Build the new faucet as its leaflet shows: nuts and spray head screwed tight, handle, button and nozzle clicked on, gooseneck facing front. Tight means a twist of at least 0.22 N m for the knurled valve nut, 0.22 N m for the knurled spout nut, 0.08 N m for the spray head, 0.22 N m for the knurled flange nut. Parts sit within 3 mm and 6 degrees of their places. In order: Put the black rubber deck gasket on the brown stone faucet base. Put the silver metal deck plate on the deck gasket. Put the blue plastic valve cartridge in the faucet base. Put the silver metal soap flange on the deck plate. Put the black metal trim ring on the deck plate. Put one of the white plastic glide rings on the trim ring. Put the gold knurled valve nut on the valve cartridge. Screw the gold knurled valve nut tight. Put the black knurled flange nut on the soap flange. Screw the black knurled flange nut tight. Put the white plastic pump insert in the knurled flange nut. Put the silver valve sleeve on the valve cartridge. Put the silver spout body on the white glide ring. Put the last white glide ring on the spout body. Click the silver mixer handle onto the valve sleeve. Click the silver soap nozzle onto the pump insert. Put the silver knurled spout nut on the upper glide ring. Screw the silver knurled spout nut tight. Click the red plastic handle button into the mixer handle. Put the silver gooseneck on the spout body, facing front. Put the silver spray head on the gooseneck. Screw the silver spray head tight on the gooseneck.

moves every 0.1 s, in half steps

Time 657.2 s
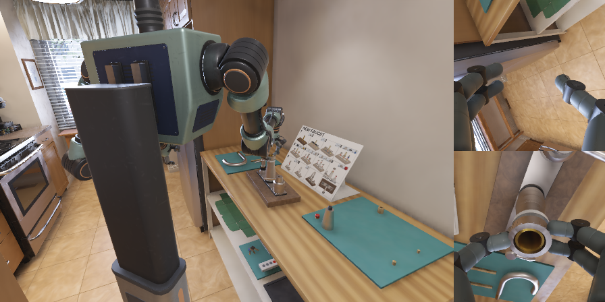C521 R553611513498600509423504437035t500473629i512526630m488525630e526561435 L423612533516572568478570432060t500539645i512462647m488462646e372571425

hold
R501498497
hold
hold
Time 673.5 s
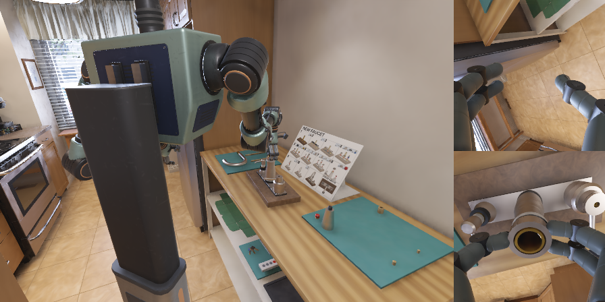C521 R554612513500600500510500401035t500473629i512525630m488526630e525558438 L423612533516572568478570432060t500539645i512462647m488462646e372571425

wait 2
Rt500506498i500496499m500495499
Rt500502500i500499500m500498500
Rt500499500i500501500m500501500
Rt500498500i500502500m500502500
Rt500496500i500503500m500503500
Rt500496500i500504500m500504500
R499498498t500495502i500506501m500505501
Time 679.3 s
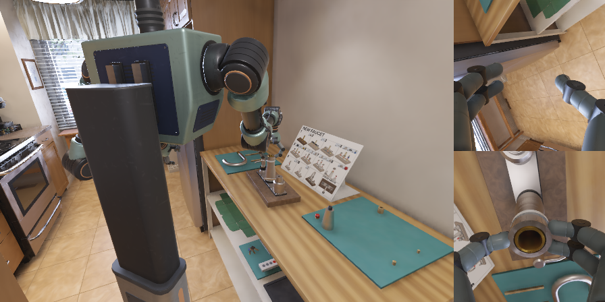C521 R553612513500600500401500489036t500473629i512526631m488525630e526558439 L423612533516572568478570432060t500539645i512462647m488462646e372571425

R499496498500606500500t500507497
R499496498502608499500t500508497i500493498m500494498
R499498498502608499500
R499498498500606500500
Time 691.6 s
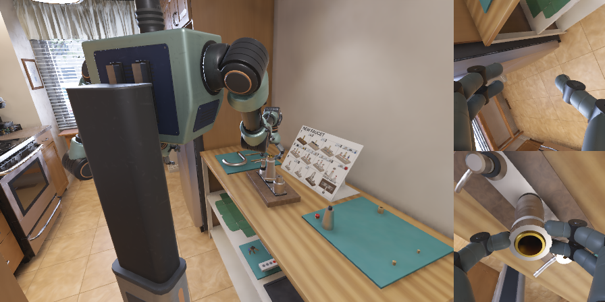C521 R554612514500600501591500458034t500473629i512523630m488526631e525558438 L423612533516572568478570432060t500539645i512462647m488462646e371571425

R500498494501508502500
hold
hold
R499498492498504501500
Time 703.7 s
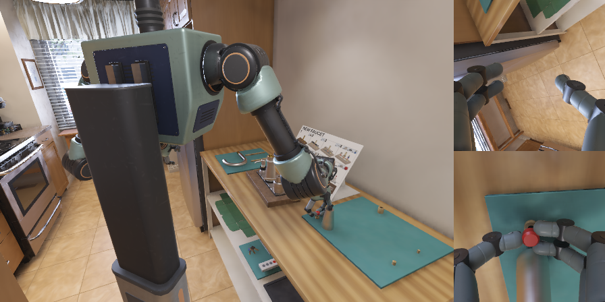C521 R591649444500600500593500536009t500485629i512512631m488511630e550569379 L423611533516572568478570432060t500539645i512462647m488462646e372571425

R500488500
hold
R499492498
hold
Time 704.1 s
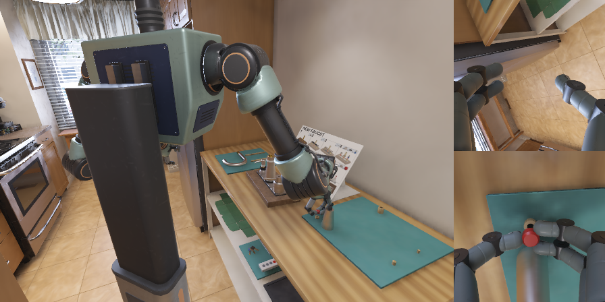C521 R592647444500600500593500536009t500485629i512512631m488511630e550568379 L423612533516572568478570432060t500539645i512462647m488462646e372571425

hold
hold
R496484502
R494468507
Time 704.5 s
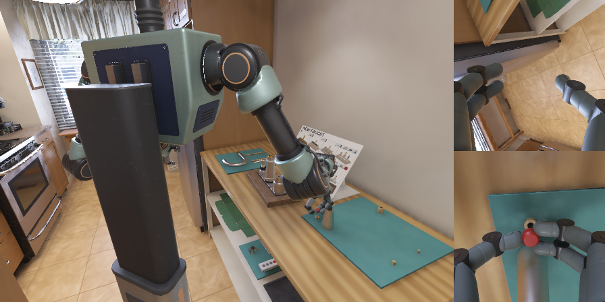C521 R591645444500600500593500536009t500485629i512512631m488511630e550568378 L423611533516572568478570432060t500539645i512462647m488462646e372571425

R492454512
R487446516
R483444522502498499500
R479444528504494498500
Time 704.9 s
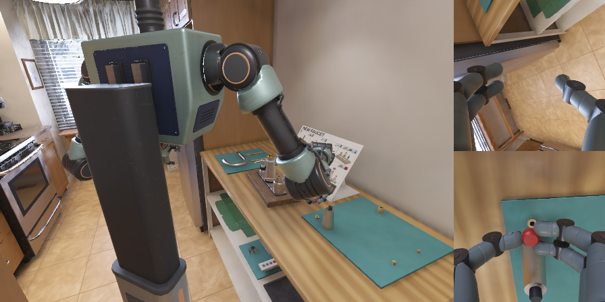C521 R589636448500600501593500536009t500485629i512512631m488511630e551568378 L423611533516572568478570432060t500539645i512462647m488462646e372571425

R477446533504492498500
R475448534504494498500
R475448534504494498500
R474448537504494498500
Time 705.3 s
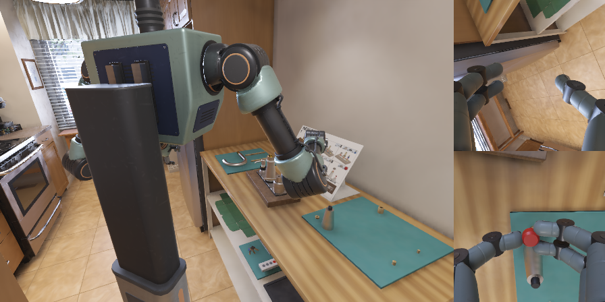C521 R584624456502600504591497542009t500485629i512512631m488511630e550568380 L423612533516572568478570432060t500539645i512462647m488462646e372571425

R470460538502494499500
R464474543502494499500
R463488546500494500500
R460494549500494500500
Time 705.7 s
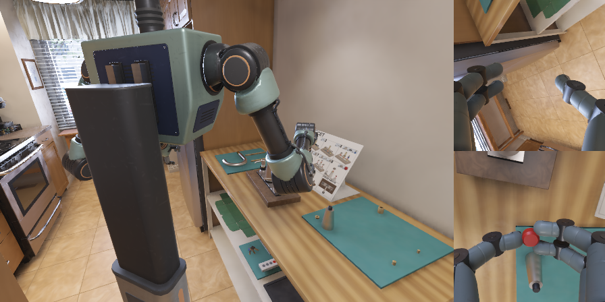C521 R577619466502600505589496545009t500485629i512512631m488511630e545571389 L423611533516572568478570432060t500539645i512462647m488462646e372571425

R459496547500494500500
R457494548500494500500
R460494549500494500500
R462496548500494500500
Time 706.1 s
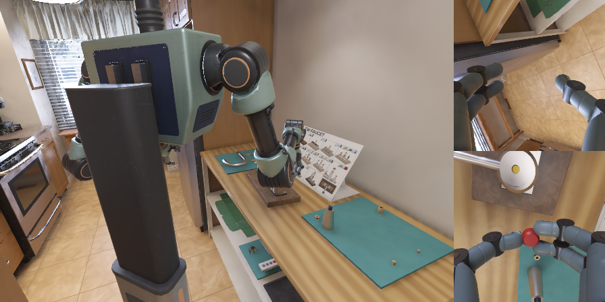C521 R569619476501600504587497549009t500485629i512512631m488511630e536573400 L423612533516572568478570432060t500539645i512462647m488462646e372571425

R462496548502492499500
R462498548502492499500
R468508537
R474518530500496500500
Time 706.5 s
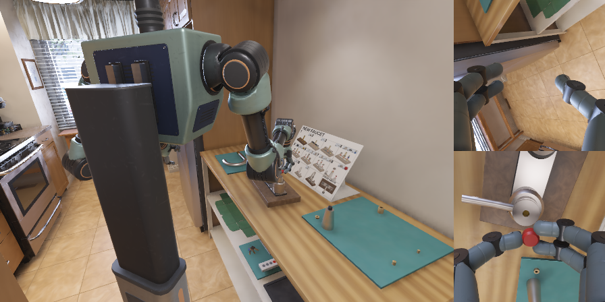C521 R562619485501600505585496553009t500485629i512512631m488511630e529573410 L423612533516572568478570432060t500539645i512462647m488462646e372571425

R482520520500496500500
R490514513
R496508506
R498502501
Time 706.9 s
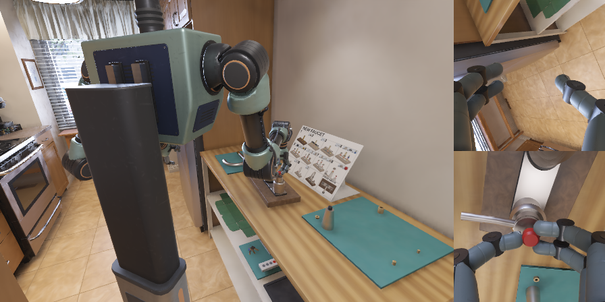C521 R559623489501600505584496554009t500485629i512512631m488511630e526573413 L423612533516572568478570432060t500539645i512462647m488462646e372571425

hold
hold
R498500496
R500500496498500501500t500502500i500496497
R500502496
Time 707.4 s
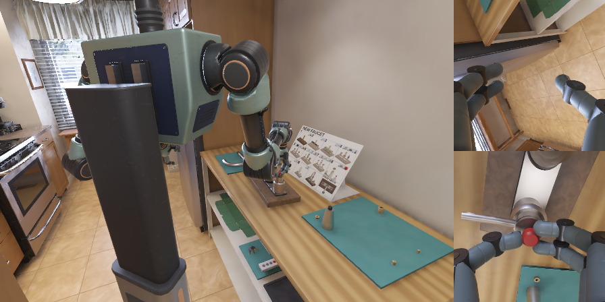C521 R559623488501600504584497554009t500485629i512512630m488510630e526573413 L423612533516572568478570432060t500539645i512462647m488462646e372571425

R501502497496500502500
R500504496496500502500
R500502496496500502500
R500502496
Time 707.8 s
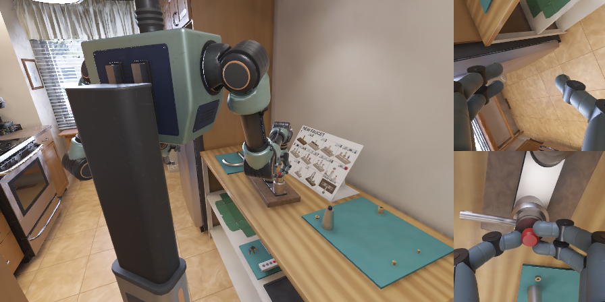C521 R559624488500600501584499554009t500485630i512512630m488510630e527572414 L423612533516572568478570432060t500539645i512462647m488462646e372571425

R499500498498500501500
R499500498498500501500i500497499m500500501
R499500498498500501500
hold
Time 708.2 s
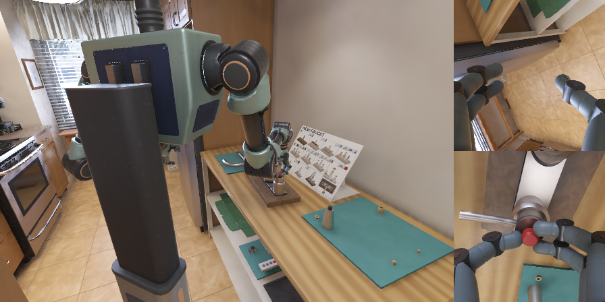C521 R559625488499600500584500554009t500485630i512512630m488511631e527572415 L423612533516572568478570432060t500539645i512462647m488462646e372571425

hold
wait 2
R501500497
hold
R499502498
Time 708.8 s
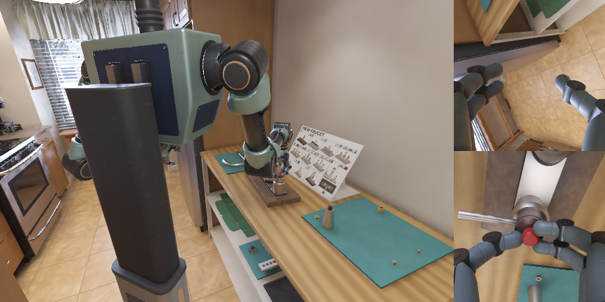C521 R559625488499600500584501554009t500485630i512512630m488511631e527572415 L423612533516572568478570432060t500539645i512462647m488462646e372571425

hold
R499502498
hold
hold
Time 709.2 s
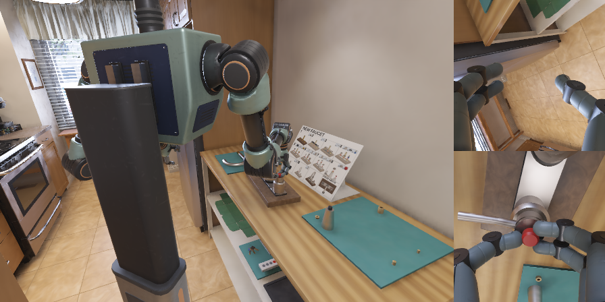C521 R559625488499600500584500554009t500485630i512512630m488511631e527572415 L423612533516572568478570432060t500539645i512462647m488462646e372571425

R501502497t500503498m500499499
R499504498
Rt500504498
R501498497t500503499
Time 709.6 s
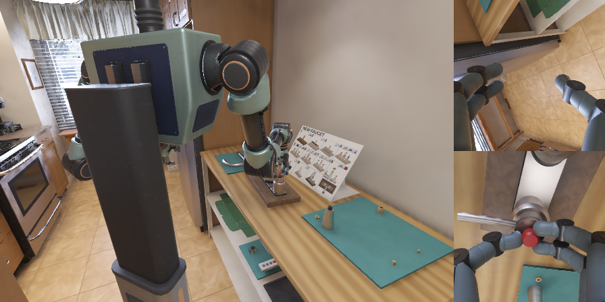C521 R559625488500600500584500554009t500485629i512512630m488510630e527572415 L423612533516572568478570432060t500539645i512462647m488462646e372571425

R501498497
hold
hold
hold
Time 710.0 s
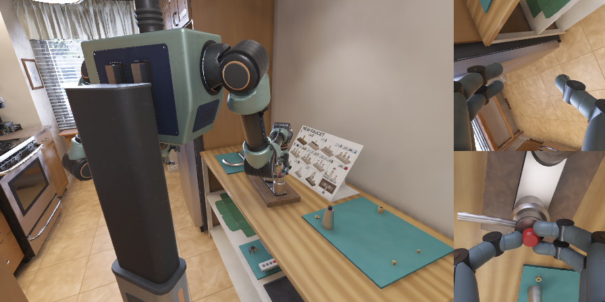C521 R559625488499600500584500554009t500485629i512512630m488510630e527572415 L423612533516572568478570432060t500539645i512462647m488462646e372571425

hold
hold
R499498498i500497499
Rt500502499
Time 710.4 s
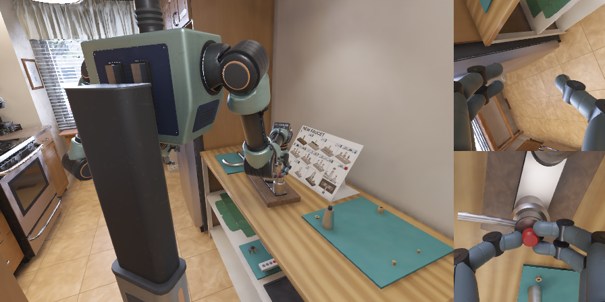C521 R559625488499600500584500554009t500485629i512512630m488511630e527572415 L423612533516572568478570432060t500539645i512462647m488462646e372571425

hold
hold
hold
R498500496
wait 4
R499502498
hold
R499498498
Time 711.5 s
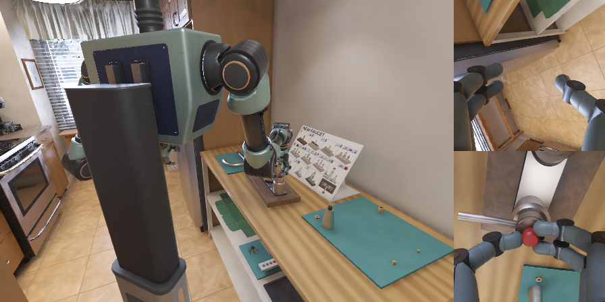C521 R559625488500600500584500554009t500485629i512512630m488511630e527572415 L423612533516572568478570432060t500539645i512462647m488462646e372571425

hold
hold
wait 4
Rt500501500i500499500
Rt500499500i500501500m500501500
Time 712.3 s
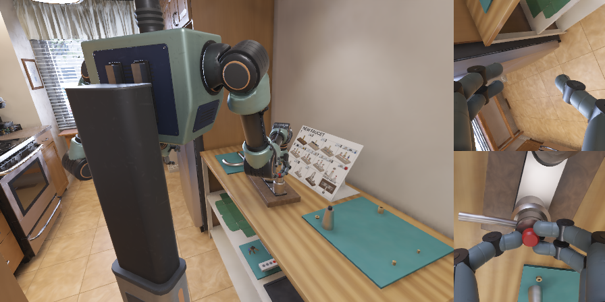C521 R559625488499600500584500554009t500485629i512512630m488511630e527572415 L423612533516572568478570432060t500539645i512462647m488462646e372571425

Rt500498500i500502500m500502500
Rt500497500i500503500m500503500
Ri500502500
hold
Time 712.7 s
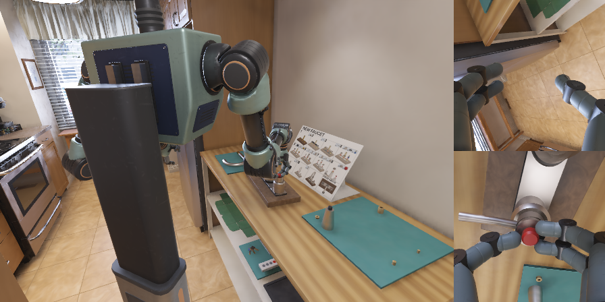C521 R559625488499600500584500554014t500483629i512515630m488513630e527572415 L423612533516572568478570432060t500539645i512462647m488462646e372571425

hold
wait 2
R498492496i500501500m500501500
R498486496t500498500i500502500m500502500
R499478498t500499500m500503500
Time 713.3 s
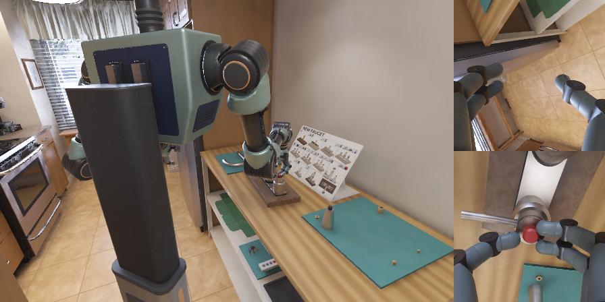C521 R559625488499600500584500554016t500482629i512515630m488514630e527572415 L423612533516572568478570432060t500539645i512462647m488462646e372571425

R502476499t500501500i500501500
R506482504t500501500
R512490508t500502500m500499500
R515496509i500499500m500499500
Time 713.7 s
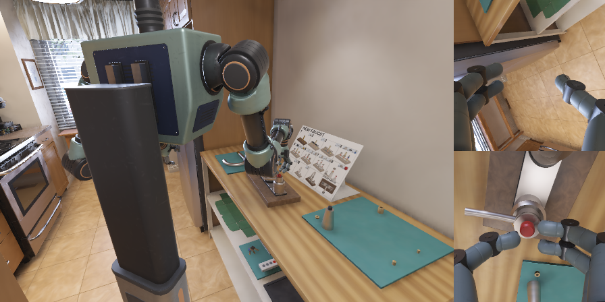C521 R560621489499600500584500554017t500482629i512517630m488516630e528571416 L423612533516572568478570432060t500539645i512462647m488462646e372571425

R516498508
R510500504
R505502502
Rm500501500
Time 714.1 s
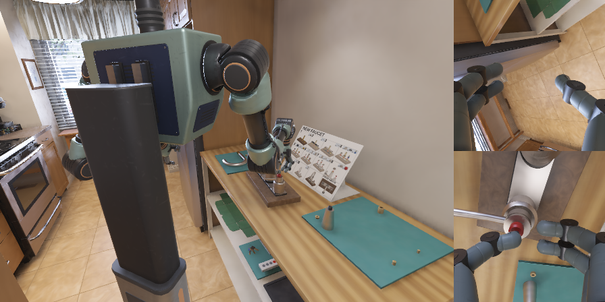C521 R563621490499600500584501554015t500483629i512516630m488515630e530570418 L423612533516572568478570432060t500539645i512462647m488462646e372571425

hold
hold
R501498497
R501500497
R502502499
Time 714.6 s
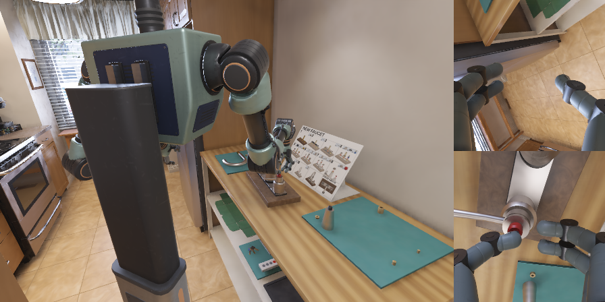C521 R563622490499600500584500554016t500483629i512516630m488516630e530570418 L423612533516572568478570432060t500539645i512462647m488462646e372571425

hold
R499502498
hold
R498502496
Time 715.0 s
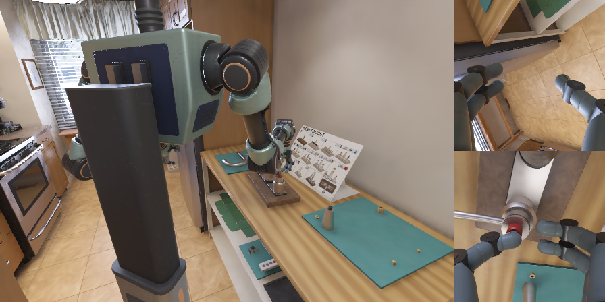C521 R563622490499600500584500554016t500483629i512516630m488516630e530570418 L423612533516572568478570432060t500539645i512462647m488462646e372571425

R499502498
R499502498
R499502498
R499504498
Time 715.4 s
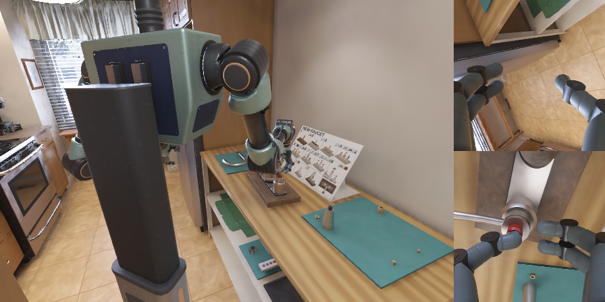C521 R563623490499600500584500554015t500483629i512516630m488516630e530570418 L423612533516572568478570432060t500539645i512462647m488462646e372571425

hold
R501506497t500499501
R502506499t500499502
R502508499
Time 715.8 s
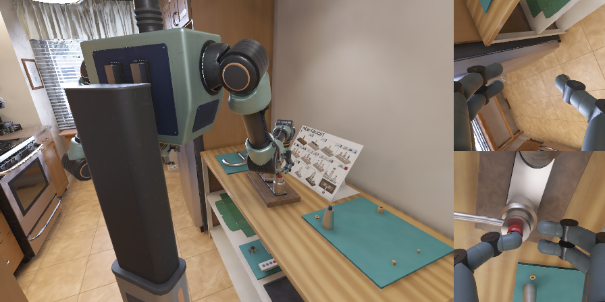C521 R563623490499600500584501554015t500484628i512516630m488516630e530570418 L423612533516572568478570432060t500539645i512462647m488462646e372571425

R501508497t500498503
R501510497
Rt500498503
R502500499
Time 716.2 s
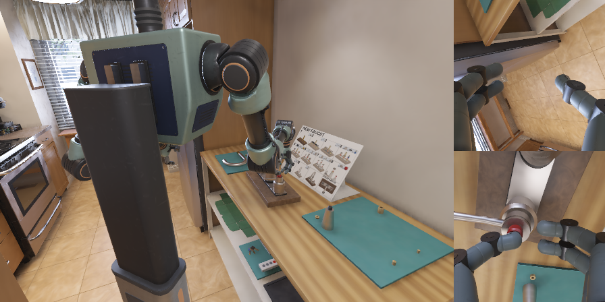C521 R563623490499600500584501554015t500484628i512516630m488516630e530570418 L423612533516572568478570432060t500539645i512462647m488462646e372571425

R501500497t500498504
hold
hold
hold
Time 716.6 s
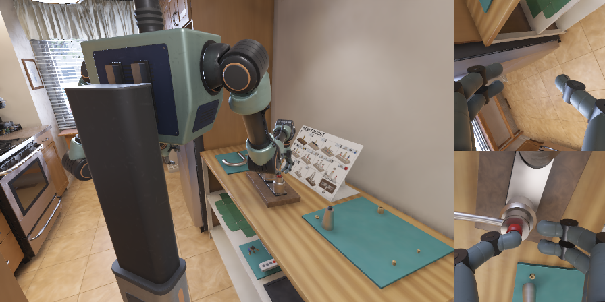C521 R563623490499600500584501554016t500483630i512516630m488516630e530570418 L423612533516572568478570432060t500539645i512462647m488462646e372571425

Rt500498502
R499502498
R499490498
R499470498
R499446498t500499500
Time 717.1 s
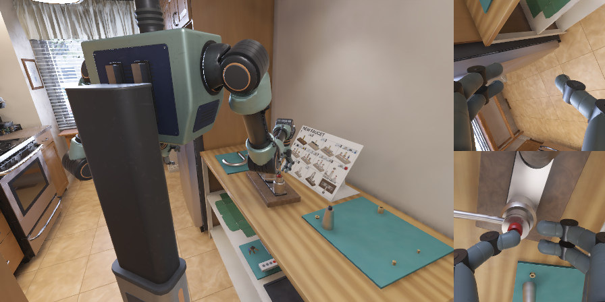C521 R563622490499600500584501554017t500482631i512516630m488516630e530570418 L423612533516572568478570432060t500539645i512462647m488462646e372571425

R501430497502500499500t500501498
R506442493508498494500
R510466487520496490500
R513486484528494489500
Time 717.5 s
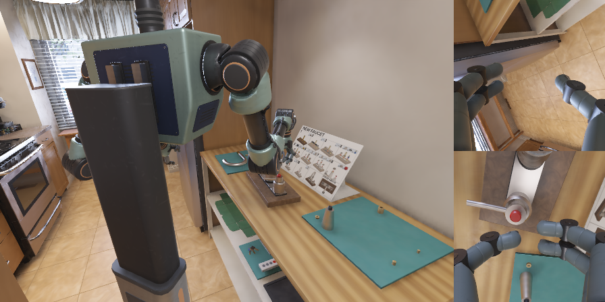C521 R564610490503600507583493555016t500483630i512516630m488516630e530571415 L423612533516572568478570432060t500539645i512462647m488462646e372571425

R515492483530494488500
R517494484528494489500
R515494485528494489500
R515494485529494486500
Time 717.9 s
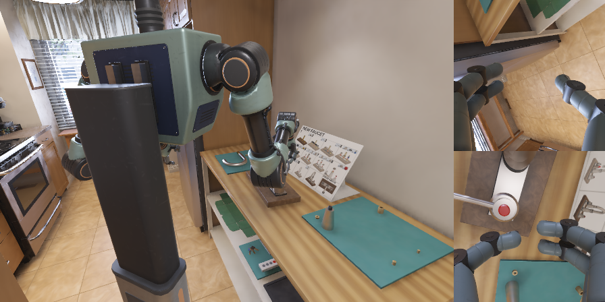C521 R567608487511596528579475556016t500483630i512516630m488516630e531575401 L423611533516572568478570432060t500539645i512462647m488462646e372571425

R514494486529494486500
R514492486530494488500
R514492486530496488500
R515494485530496488500
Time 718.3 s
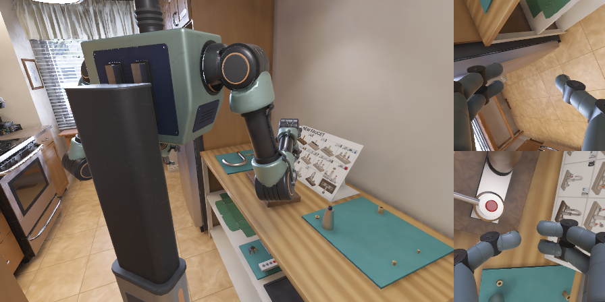C521 R571607485518586547574456551016t500483630i512516630m488516630e533576385 L423612533516572568478570432060t500539645i512462647m488462646e372571425

R515494485530494488500
R515494485530494488500
R515494485531494485500
R515496485531494485500
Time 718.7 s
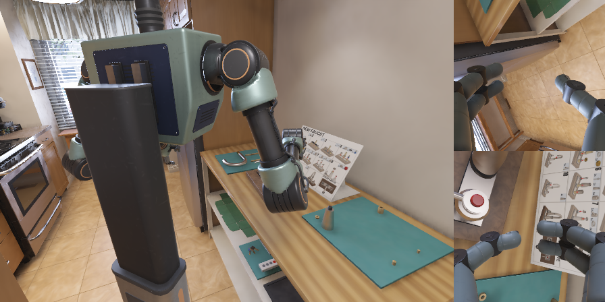C521 R574605483524573565567440543016t500483630i512516630m488516630e536573370 L423612533516572568478570432060t500539645i512462647m488462646e372571425

R514496486530494488500
R514494486530494488500
R515494485529494486500
R514496486527494487500
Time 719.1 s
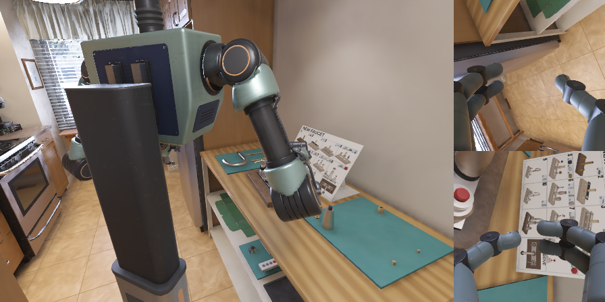C521 R577604481526557578560427533016t500483630i512516630m488516630e539568358 L423612533516572568478570432060t500539645i512462647m488462646e372571425

R512496486524496490500
R509496490520496492500
R506496493515498494500
R503498497509498496500
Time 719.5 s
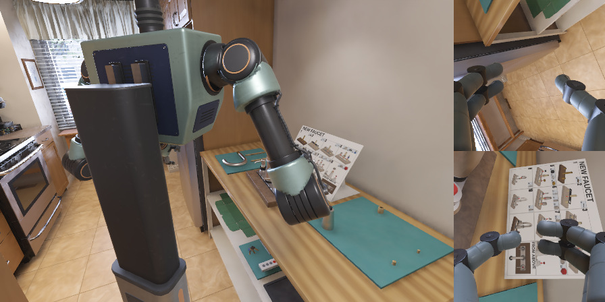C521 R580603479527542587553418522016t500483630i512516630m488516630e540566353 L423611533516572568478570432060t500539645i512462647m488462646e372571425

R501498497
hold
hold
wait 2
R495496498503500503500
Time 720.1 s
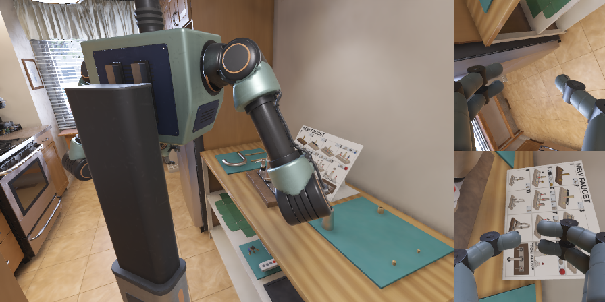C521 R580603479527540588553418521016t500483630i512516630m488516630e540565353 L423611533516572568478570432060t500539645i512462647m488462646e372571425

R490490498509500505500
R486486497515500509500
R485480495519500514500
R484476492525502518500
